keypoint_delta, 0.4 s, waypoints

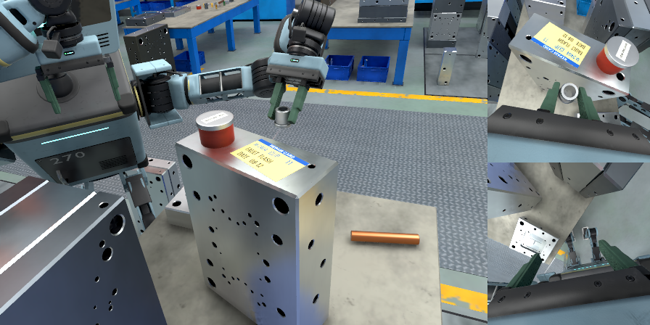R -352 257 698, -2 100 5, -92 0 -38, 110. L 52 306 654, -38 74 -56, -85 -2 53, 35. Camera 761, -5 53 85, 100 9 0

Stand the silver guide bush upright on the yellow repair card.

R500500500 L472472412510500494494499505
